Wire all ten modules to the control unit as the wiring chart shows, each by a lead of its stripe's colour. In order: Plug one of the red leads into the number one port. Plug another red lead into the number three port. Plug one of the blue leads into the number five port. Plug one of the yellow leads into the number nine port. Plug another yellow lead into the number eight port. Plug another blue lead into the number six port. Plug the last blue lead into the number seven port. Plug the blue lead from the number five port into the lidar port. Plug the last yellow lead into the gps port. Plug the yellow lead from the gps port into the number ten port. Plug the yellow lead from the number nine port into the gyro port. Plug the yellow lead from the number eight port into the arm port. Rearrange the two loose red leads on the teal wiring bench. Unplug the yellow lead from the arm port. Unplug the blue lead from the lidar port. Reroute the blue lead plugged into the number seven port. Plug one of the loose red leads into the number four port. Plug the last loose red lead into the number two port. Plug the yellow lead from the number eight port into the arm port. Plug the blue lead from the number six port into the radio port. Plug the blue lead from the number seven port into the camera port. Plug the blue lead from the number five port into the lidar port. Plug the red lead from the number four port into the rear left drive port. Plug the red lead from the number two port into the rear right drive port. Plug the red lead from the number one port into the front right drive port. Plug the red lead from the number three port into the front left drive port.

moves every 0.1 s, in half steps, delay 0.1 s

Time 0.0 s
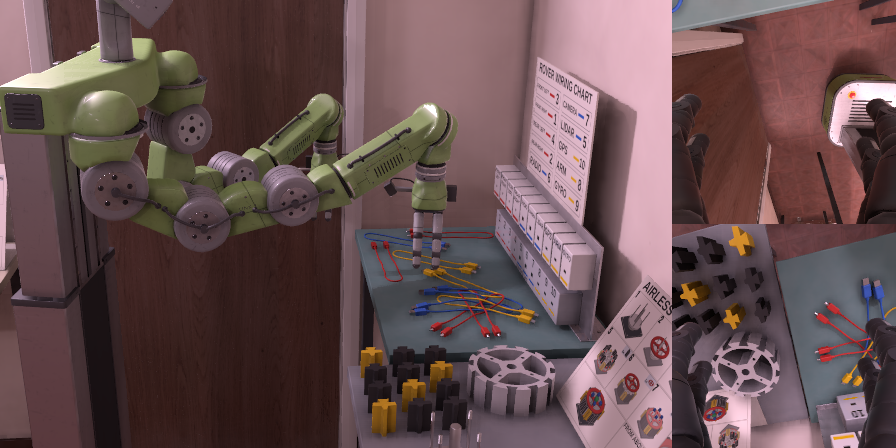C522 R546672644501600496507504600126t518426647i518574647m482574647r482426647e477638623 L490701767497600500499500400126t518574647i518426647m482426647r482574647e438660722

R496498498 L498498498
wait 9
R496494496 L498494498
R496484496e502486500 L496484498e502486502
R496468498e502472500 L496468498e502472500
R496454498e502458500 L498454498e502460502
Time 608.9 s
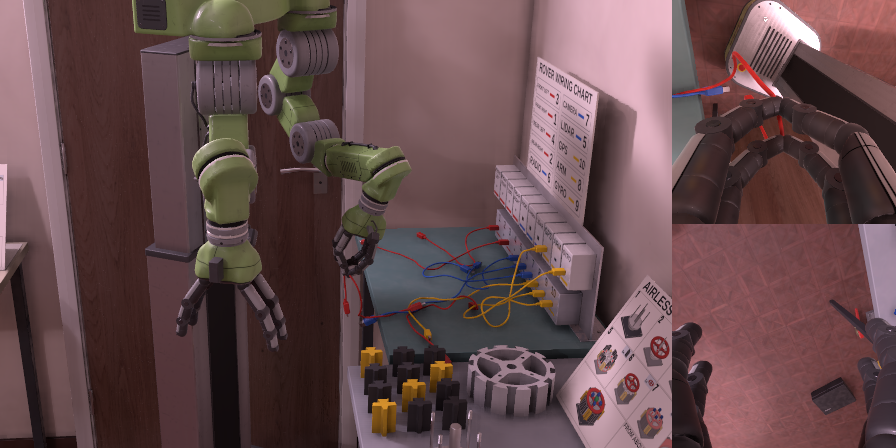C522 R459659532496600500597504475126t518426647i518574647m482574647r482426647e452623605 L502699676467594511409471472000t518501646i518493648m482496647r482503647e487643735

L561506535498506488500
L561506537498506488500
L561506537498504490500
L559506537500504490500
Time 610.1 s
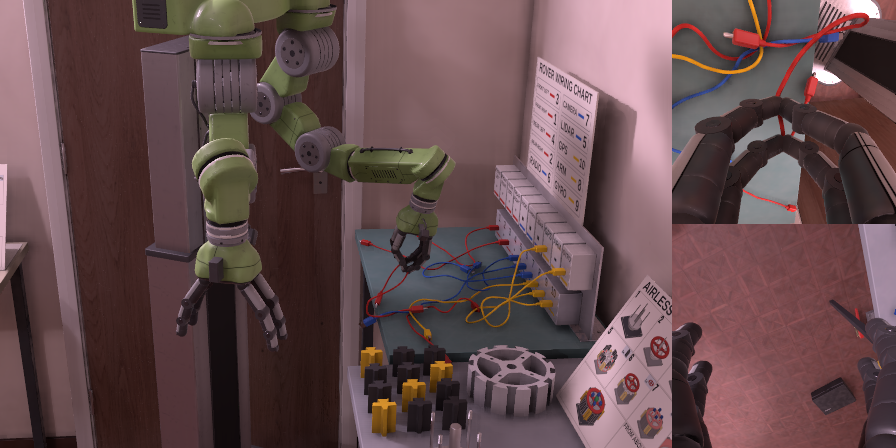C522 R459659532496600500597504475126t518426647i518574647m482574647r482426647e452622605 L536710704479596517403482484000t518501646i518493648m482496647r482503647e491649736

L515522540506504502500
L511518532506502502500
L504512522504502502500
L502506514
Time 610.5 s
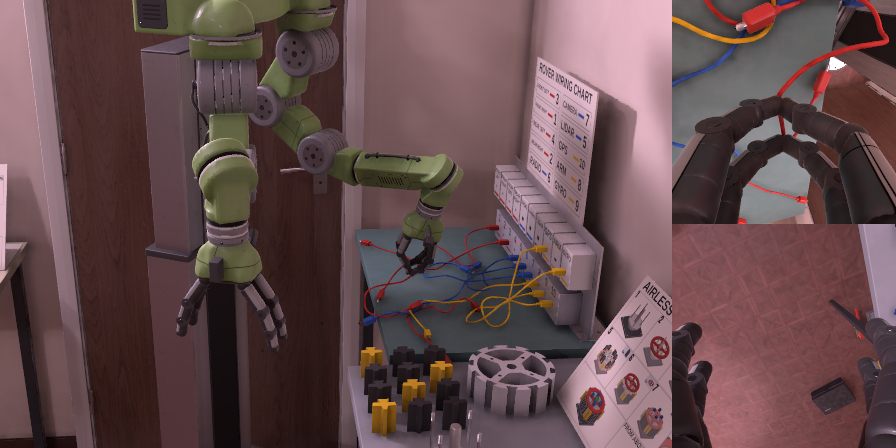C522 R459658532496600500597504475126t518426647i518574647m482574647r482426647e452622605 L539715712477595522403479485000t518501646i518493648m482496647r482503647e492650736

L500504508
L500500504
hold
hold
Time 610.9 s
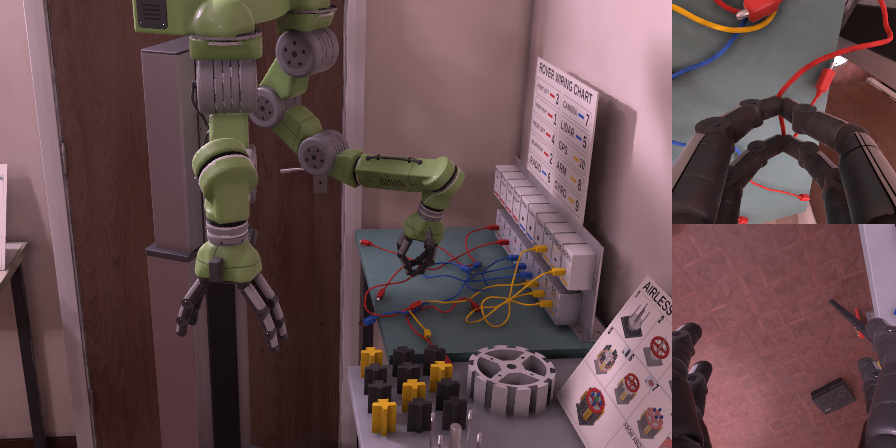C522 R459659532496600500597504475126t518426647i518574647m482574647r482426647e452622605 L540716713477595522403479485000t518501646i518493648m482496647r482503647e492651736

hold
hold
hold
hold
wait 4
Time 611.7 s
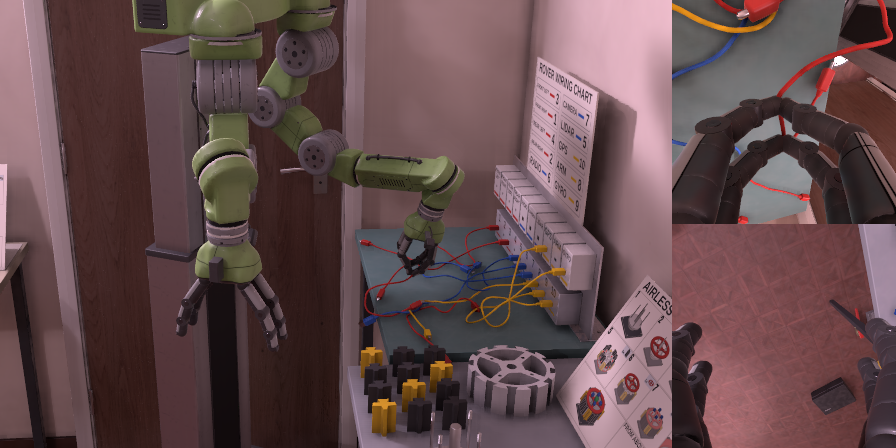C522 R459659532496600500597504475126t518426647i518574647m482574647r482426647e452622605 L540716713477595522403479485000t518501646i518493648m482496647r482503647e492651736

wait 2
L500502508
L500504514502500502500
L500506524
L503508534500502502500
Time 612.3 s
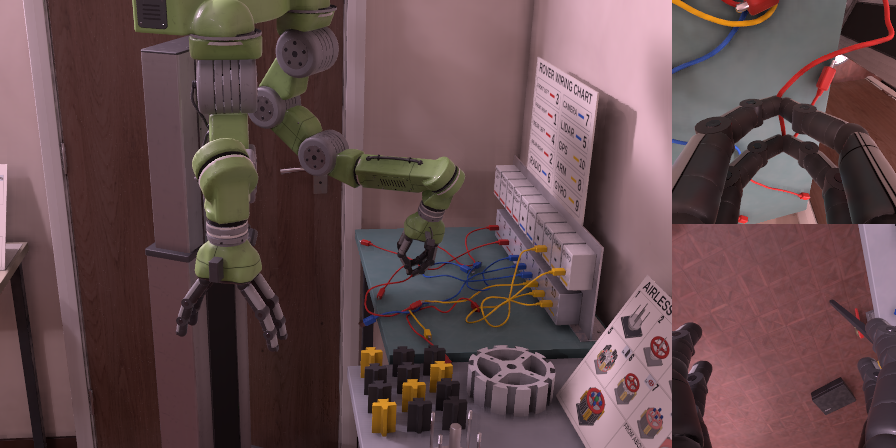C522 R459659532496600500597504475126t518426647i518574647m482574647r482426647e452622605 L540716715476594523403479485000t518501646i518493648m482496647r482503647e492651737

L505512546502502502500
L507516556504502504500
L505518560
L503518560502502502500
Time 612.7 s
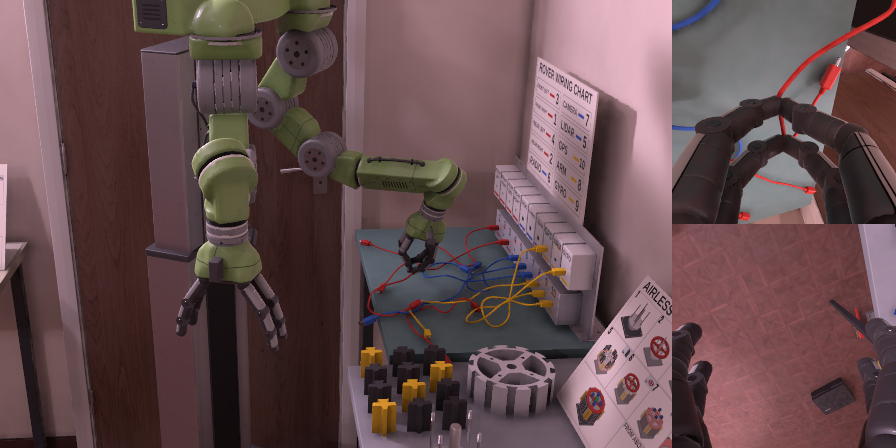C522 R459658532496600500597504475126t518426647i518574647m482574647r482426647e452622605 L541719726474593524404476486000t518501646i518493648m482496647r482503647e491653739

L501518558502502502500
L499516558504500502500
L497516554504500502500
L495516552e492518506
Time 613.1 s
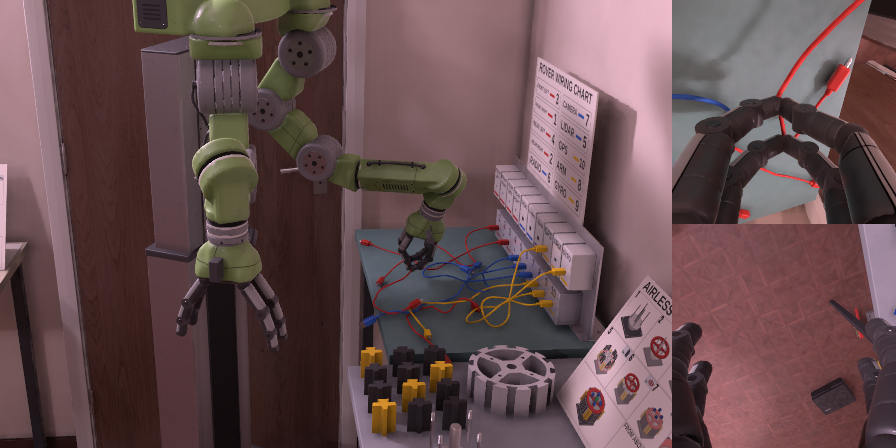C522 R459658532496600500597504475126t518426647i518574647m482574647r482426647e452622605 L541723738472592526404475486000t518501646i518493648m482496647r482503647e490656740

L497514548502500502500
L495512544
L497510538
L497512534502502500500
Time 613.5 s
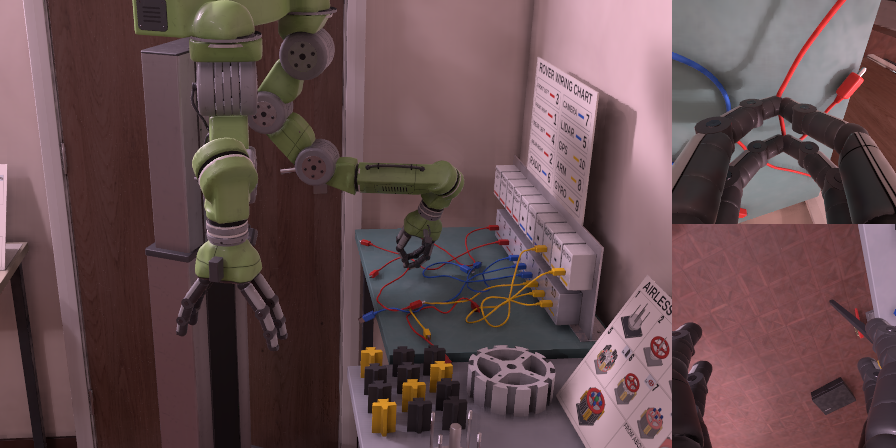C522 R459658532496600500597504475126t518426647i518574647m482574647r482426647e452623605 L540726747471592526405474486000t518501646i518493648m482496647r482503647e488659741

L497508528
L498506522502500500500
L498504516
L500502510
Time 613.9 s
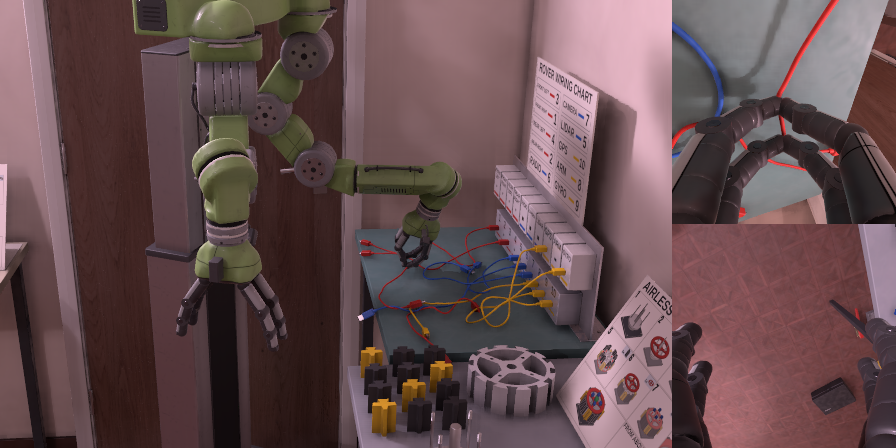C522 R459659532496600500597504475126t518426647i518574647m482574647r482426647e452623605 L540727751471592528405474486000t518501646i518493648m482496647r482503647e487660741

hold
hold
L498500502
hold
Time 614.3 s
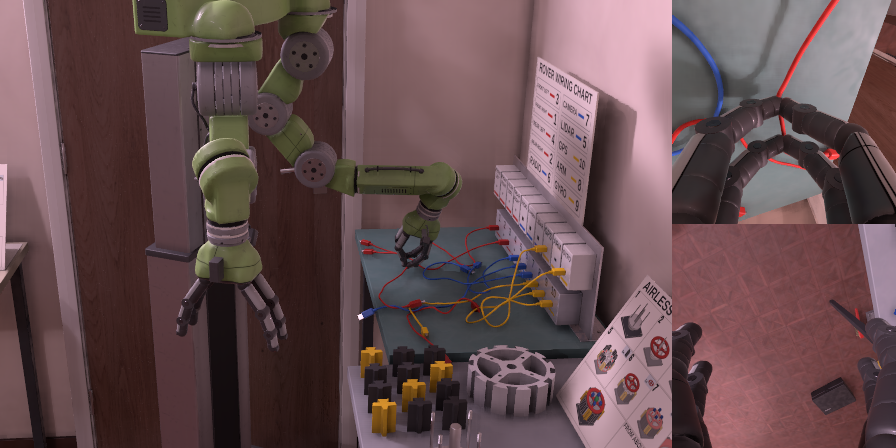C522 R459658532496600500597504475126t518426647i518574647m482574647r482426647e452623605 L540727752471592528405474486000t518501646i518493648m482496647r482504647e487660742

hold
hold
hold
hold
hold
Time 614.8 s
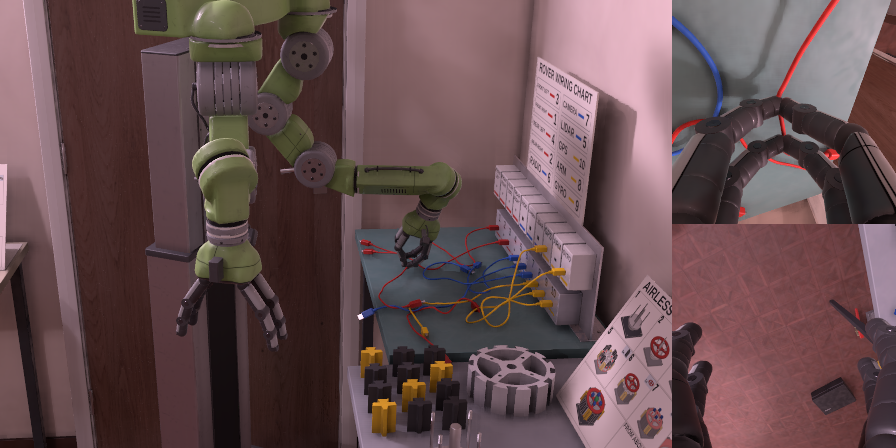C522 R459659532496600500597504475126t518426647i518574647m482574647r482426647e452623605 L540727752471591528405474486000t518501646i518493648m482496647r482504647e487660742

hold
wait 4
L502500504498502500500
L516498510492506496500
L530496515486512490500
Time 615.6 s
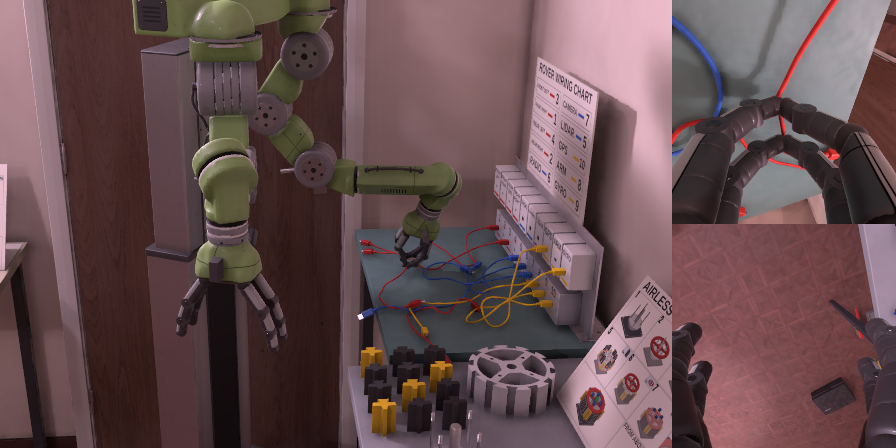C522 R459659532496600500597504475126t518426647i518574647m482574647r482426647e452623605 L541727752471592527404474487000t518501646i518493648m482496647r482504647e488660742

L538496521484516486500
L536496521484514486500
L522496514490508492500
L508498506496504496500
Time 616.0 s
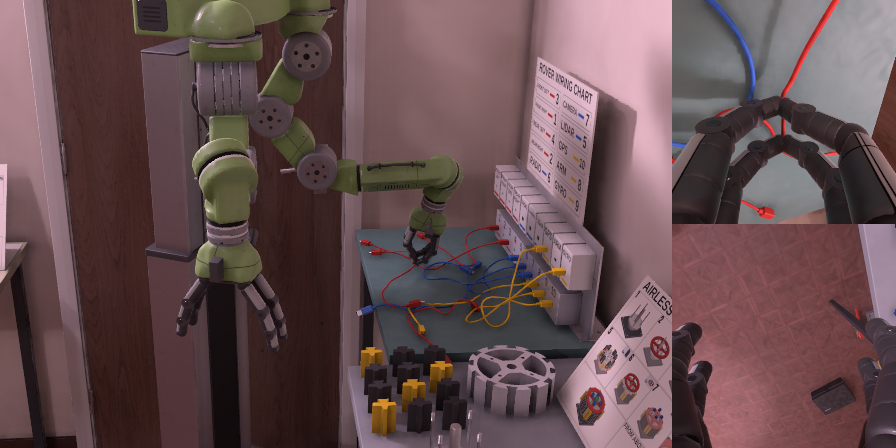C522 R459658532496600500597504475126t518426647i518574647m482574647r482426647e452623605 L548727755480596519402480498000t518500645i518493647m482496647r482504647e489661742

hold
hold
hold
L498500502
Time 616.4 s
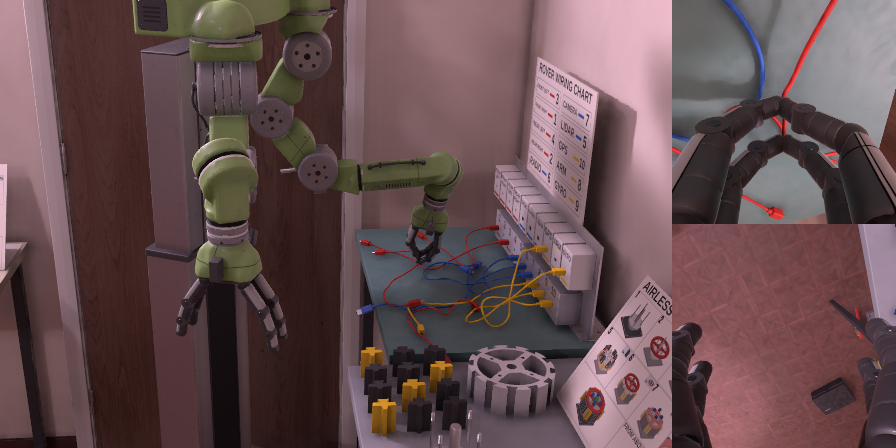C522 R459659532496600500597504475126t518426647i518574647m482574647r482426647e452623605 L550727756482597518402482500000t518500645i518493647m482496647r482504647e489662742

L498502502
L498502500
hold
hold
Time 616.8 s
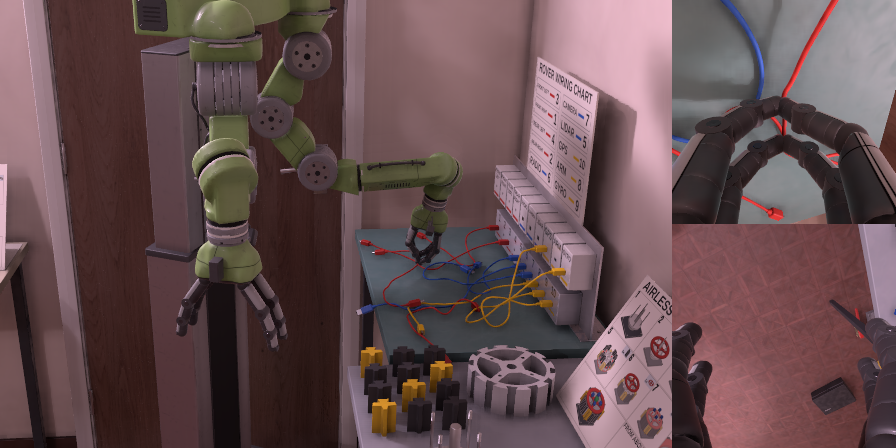C522 R459658532496600500597504475126t518426647i518574647m482574647r482426647e452623605 L550728756482597518402482500000t518500645i518493647m482496647r482504647e488662742

hold
Lt500477484i500540471m500537472r500463472
Lt500492493i500522486m500519487r500481487
Lt501510500i500498497m500495498r500505498
Lt501517502i500489499m500486500r500514500
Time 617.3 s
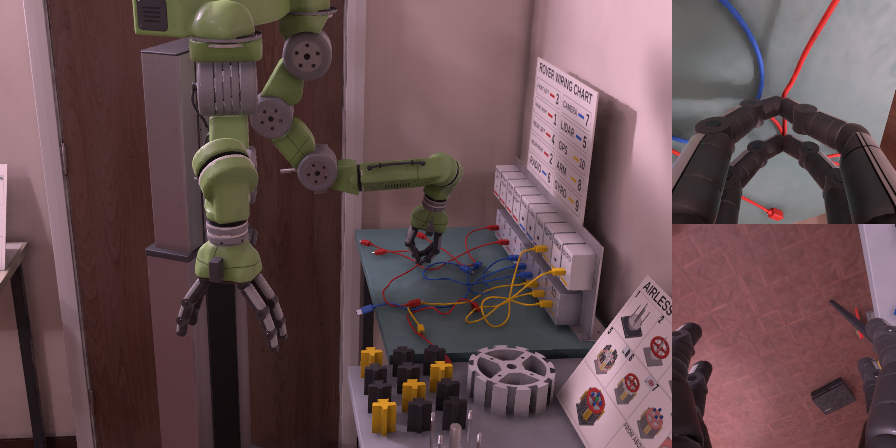C522 R459659532496600500597504475126t518426647i518574647m482574647r482426647e452623605 L550728756482597518402482500000t518503645i518494647m482495646r482504647e488662742

Lm500485501r500516501
Lm500489502r500511502
hold
Lm500499500
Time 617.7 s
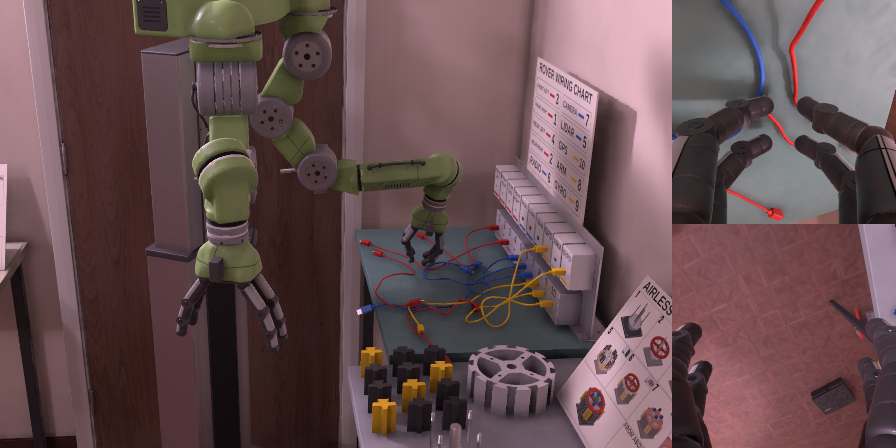C522 R459658532496600500597504475126t518426647i518574647m482574647r482426647e452623605 L550728756482597518402482500019t519518647i518483646m482482647r482518647e488662742

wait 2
L500498502m500501500
L500494502
L498486502
L498476502
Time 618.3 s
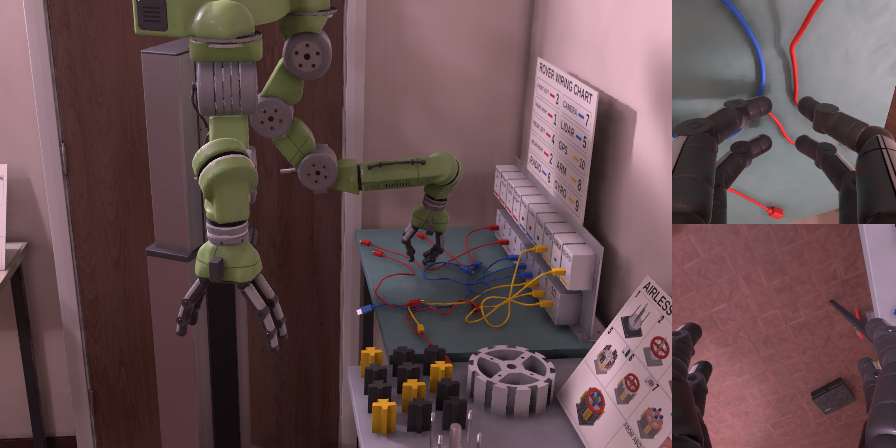C522 R459658532496600500597504475126t518426647i518574647m482574647r482426647e452623605 L550726756482597518402482500020t519518647i518482646m482482647r482518647e488661742

L502466498498506502500
L508462490496516502500
L512464486494522500500
L514468484492526502500
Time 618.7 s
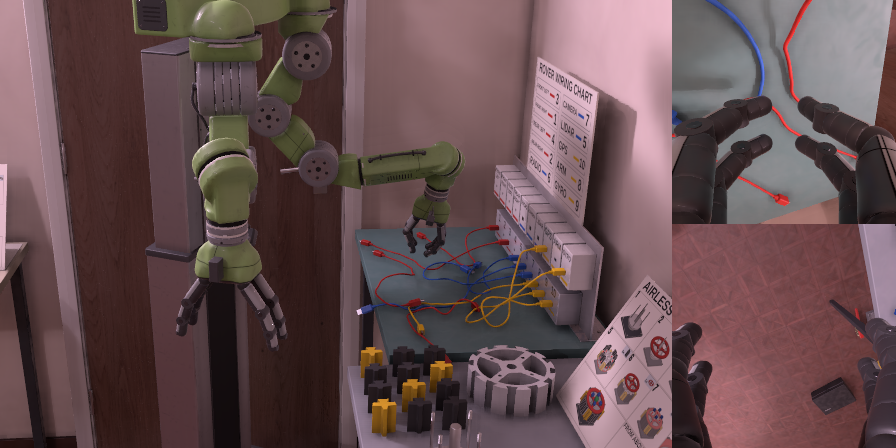C522 R459658532496600500597504475126t518426647i518574647m482574647r482426647e452623605 L551720754483597518402482508020t519518647i518482646m482482647r482518647e489659742

L514474484492524502500
L512478488494520502500
L508484492496514502500
L506490496498510500500
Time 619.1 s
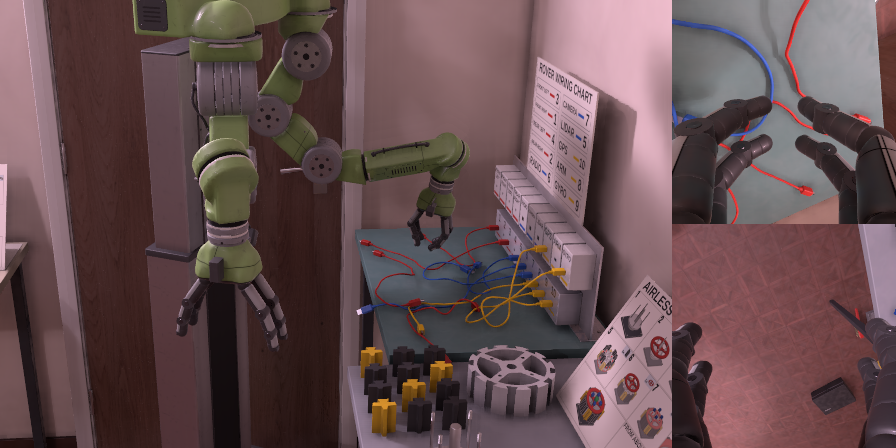C522 R460658532496600500597504475126t518426647i518574647m482574647r482426647e452623605 L554714751485598516405481525020t519518647i518482646m482482647r482518647e491657742

L502496500e506506500
hold
hold
L498498496498504500500
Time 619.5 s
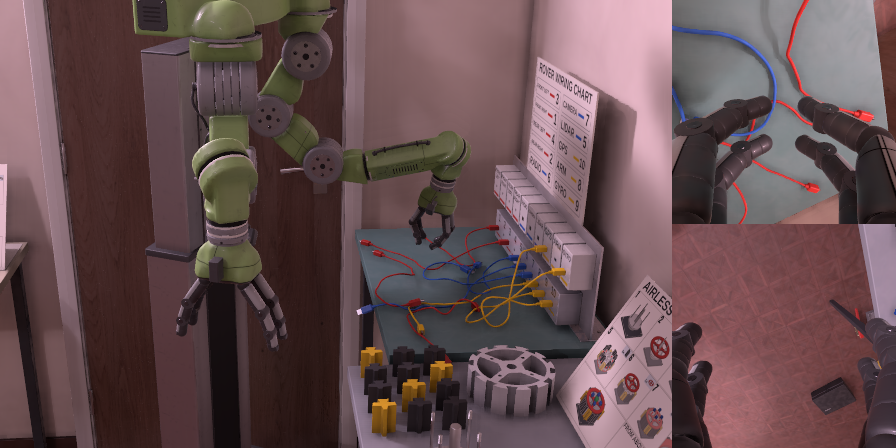C522 R459658532496600500597504475126t518426647i518574647m482574647r482426647e452623605 L555714751485598516406481528020t519518647i518482646m482482647r482518647e492657742

L498496488498508500500
L498494476498514498500
L495494464498520496500
L493492450496526496500
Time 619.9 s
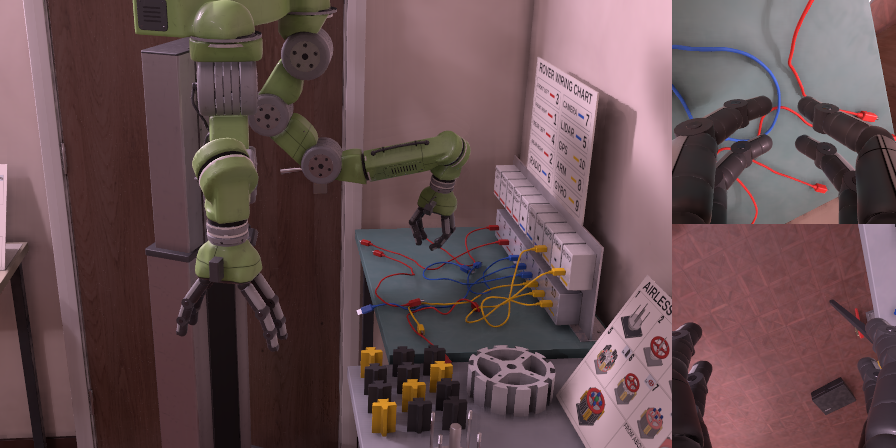C522 R459658532496600500597504475126t518426647i518574647m482574647r482426647e452623605 L555713746488598516409483537020t519518647i518482646m482482647r482518647e491657741

L493490440494532496500
L493488436494536496500
L491490434494538498500
L493488434494536498500
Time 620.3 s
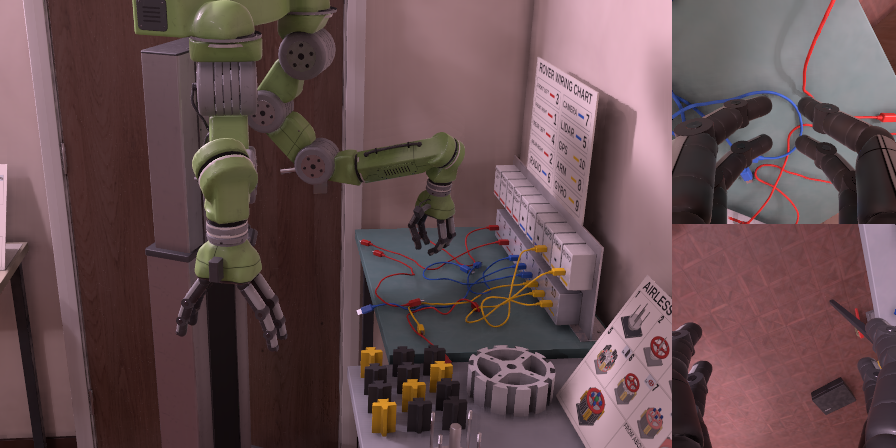C522 R459659532496600500597504475126t518426647i518574647m482574647r482426647e452623605 L555711732495599515421487560020t519518647i518482646m482482647r482518647e488657740

L493488434492536496500
L487494436492538496500
L479500438492538496500
L469510441492536496500
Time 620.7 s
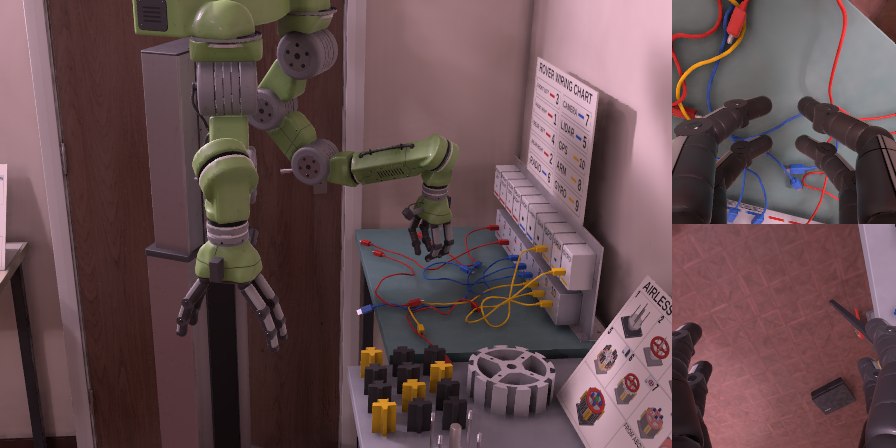C522 R460659532496600500597504475126t518426647i518574647m482574647r482426647e452623605 L555710720501599512437491577020t519518647i518482646m482482647r482518647e488658740

L461516445492536496500
L453524449494536496500
L449530449492536494500
L453534455492532496500
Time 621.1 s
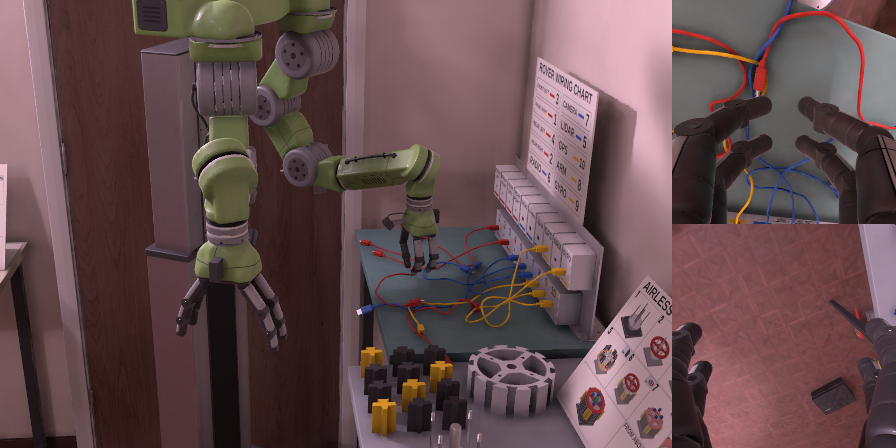C522 R459659532496600500597504475126t518426647i518574647m482574647r482426647e452623605 L548714707506600507460496592020t519518647i518482646m482482647r482518647e483660742

L461536465494526498500
L476538478494518498500
L488536490496510498500
L496530498
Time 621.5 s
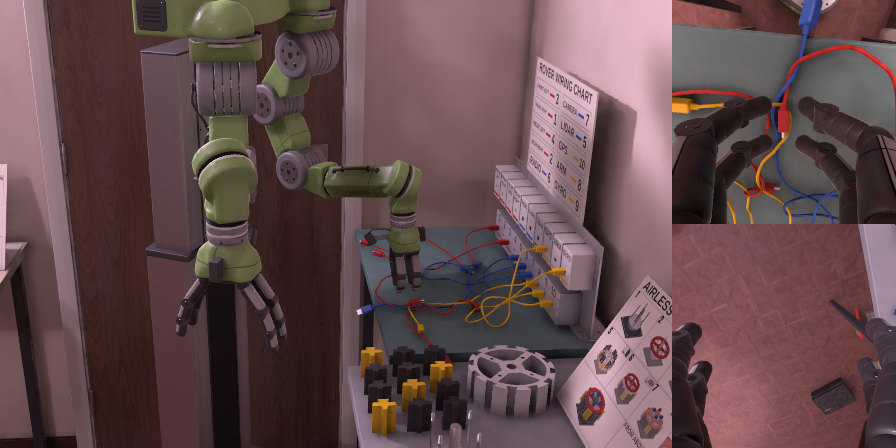C522 R459659532496600500597504475126t518426647i518574647m482574647r482426647e452623605 L542723700510600502477501597020t519518647i518482646m482482647r482518647e478664746

L498522500
L500514502
L498508502
L498504504
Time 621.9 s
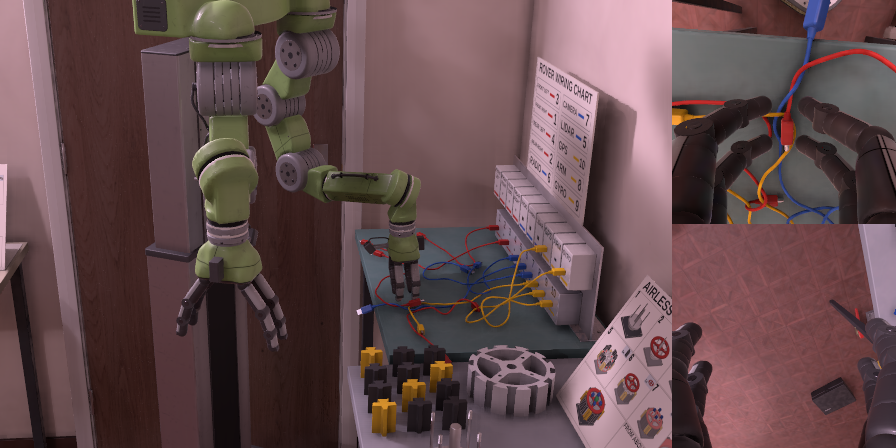C522 R459659532496600500597504475126t518426647i518574647m482574647r482426647e452623605 L542727699510600501477501597020t519518647i518482646m482482647r482518647e478665746

hold
hold
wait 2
Le504514496
L500498502
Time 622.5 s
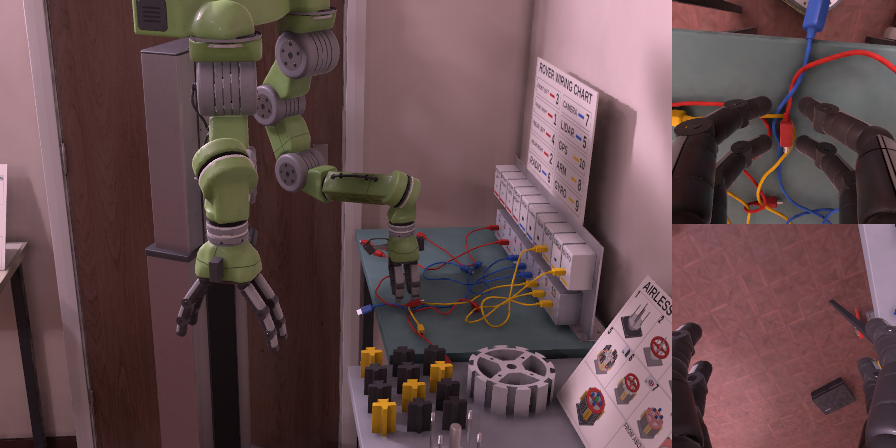C522 R459659532496600500597504475126t518426647i518574647m482574647r482426647e452623605 L542727700510600501477501597020t519518647i518482646m482482647r482518647e478665746

hold
hold
hold
L500500504
L500504504
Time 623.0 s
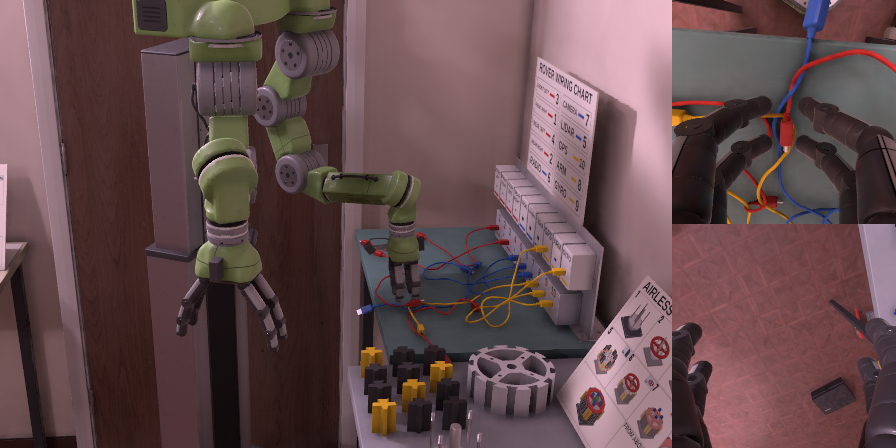C522 R459659532496600500597504475126t518426647i518574647m482574647r482426647e452623605 L542727700510600501477501597020t519518647i518482646m482482647r482518647e478666746

L500510504
L500514504
L498518506
L498520508
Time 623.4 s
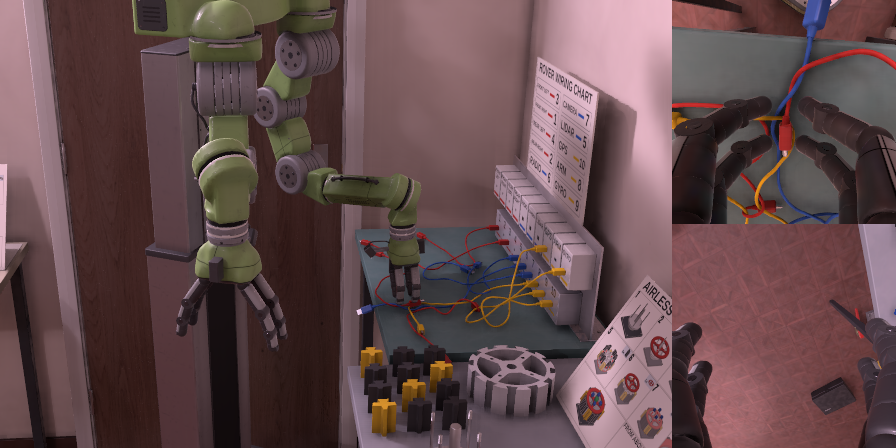C522 R459659532496600500597504475126t518426647i518574647m482574647r482426647e452623605 L542730700509600501477501597020t519518647i518482646m482482647r482518647e478666746

L500518506
L500516502
L498512502
L498506502
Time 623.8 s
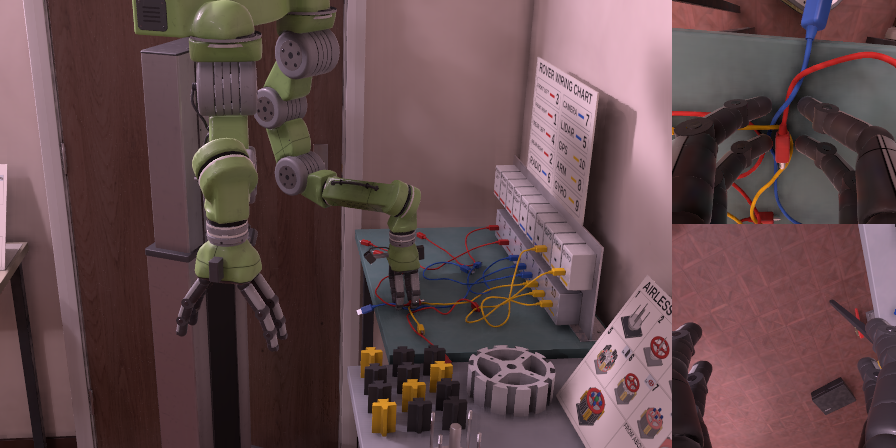C522 R459658532496600500597504475126t518426647i518574647m482574647r482426647e452623605 L542733701509600501477501597020t519518647i518482646m482482647r482518647e478667746

hold
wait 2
Lt500494500i500505500m500505500r500494500
hold
Lt500494499m500505500r500494499
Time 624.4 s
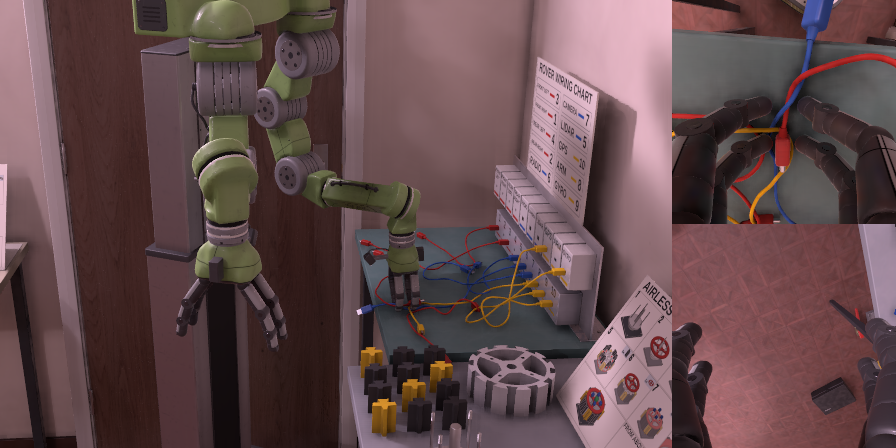C522 R459659532496600500597504475126t518426647i518574647m482574647r482426647e452623605 L542734701510600501477501597018t519517647i518483646m482483647r482517647e478667746

Lt500495499i500505500m500505500r500495499
Lt500495498i500505498m500506497r500493497
Lt500487494i500518492m500520491r500480491
Lt500479489i500529483m500532482r500468482
